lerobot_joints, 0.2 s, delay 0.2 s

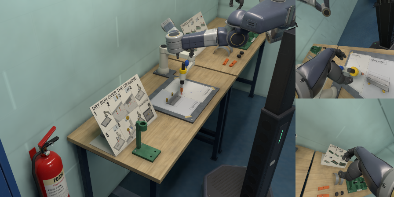R joints 48 53 -24 102 38 -90 0, 558 -360 504, 34 0 -94, 94 0 34, 41, tips 15 19 124, 23 74 125, 6 75 125, -10 40 66, -22 39 59. L joints 44 80 -92 72 118 -81 -87, 483 164 312, 0 0 -100, 36 93 0, 72, tips 15 -3 125, 24 -90 126, 6 -90 126, -10 -39 64, -21 -38 58. Torso joints 833. Base. Camera -778 1390 1161, 67 -49 -56, -60 -80 0
{"right_j1.pos": 48.2, "right_j2.pos": 53.4, "right_j3.pos": -24.3, "right_j4.pos": 102.5, "right_j5.pos": 37.8, "right_j6.pos": -90.2, "right_j7.pos": 0.2, "right_grip.pos": 42, "right_thumb_x.pos": 15.2, "right_thumb_y.pos": 18.8, "right_thumb_z.pos": 124.2, "right_index_x.pos": 23.5, "right_index_y.pos": 74.4, "right_index_z.pos": 125.1, "right_middle_x.pos": 6.0, "right_middle_y.pos": 74.6, "right_middle_z.pos": 125.2, "right_ring_x.pos": -9.9, "right_ring_y.pos": 40.3, "right_ring_z.pos": 65.7, "right_little_x.pos": -21.7, "right_little_y.pos": 38.8, "right_little_z.pos": 59.3, "left_j1.pos": 43.6, "left_j2.pos": 79.9, "left_j3.pos": -91.6, "left_j4.pos": 72.2, "left_j5.pos": 117.7, "left_j6.pos": -81.2, "left_j7.pos": -86.5, "left_grip.pos": 75, "left_thumb_x.pos": 15.1, "left_thumb_y.pos": -3.2, "left_thumb_z.pos": 124.6, "left_index_x.pos": 23.9, "left_index_y.pos": -90.2, "left_index_z.pos": 125.5, "left_middle_x.pos": 6.4, "left_middle_y.pos": -90.0, "left_middle_z.pos": 125.6, "left_ring_x.pos": -9.6, "left_ring_y.pos": -39.5, "left_ring_z.pos": 63.7, "left_little_x.pos": -21.3, "left_little_y.pos": -38.4, "left_little_z.pos": 57.9, "t1.pos": 833.2, "forward.pos": 0.0, "left.pos": 0.0, "turn_left.pos": 0.0}

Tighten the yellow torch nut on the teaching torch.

{"right_j1.pos": 48.2, "right_j2.pos": 53.2, "right_j3.pos": -24.4, "right_j4.pos": 102.3, "right_j5.pos": 37.7, "right_j6.pos": -90.0, "right_j7.pos": 0.1, "right_grip.pos": 42, "right_thumb_x.pos": 14.9, "right_thumb_y.pos": 18.3, "right_thumb_z.pos": 124.2, "right_index_x.pos": 23.4, "right_index_y.pos": 74.2, "right_index_z.pos": 125.2, "right_middle_x.pos": 6.2, "right_middle_y.pos": 75.3, "right_middle_z.pos": 125.3, "right_ring_x.pos": -10.0, "right_ring_y.pos": 40.2, "right_ring_z.pos": 65.7, "right_little_x.pos": -21.2, "right_little_y.pos": 38.8, "right_little_z.pos": 59.5, "left_j1.pos": 59.0, "left_j2.pos": 81.1, "left_j3.pos": -93.4, "left_j4.pos": 89.0, "left_j5.pos": 116.1, "left_j6.pos": -72.6, "left_j7.pos": -72.4, "left_grip.pos": 75, "left_thumb_x.pos": 14.9, "left_thumb_y.pos": -2.5, "left_thumb_z.pos": 124.4, "left_index_x.pos": 24.0, "left_index_y.pos": -90.9, "left_index_z.pos": 125.4, "left_middle_x.pos": 6.5, "left_middle_y.pos": -90.2, "left_middle_z.pos": 125.6, "left_ring_x.pos": -9.6, "left_ring_y.pos": -40.6, "left_ring_z.pos": 65.7, "left_little_x.pos": -21.4, "left_little_y.pos": -38.7, "left_little_z.pos": 59.4, "t1.pos": 833.9, "forward.pos": 0.0, "left.pos": -0.1, "turn_left.pos": 0.0}
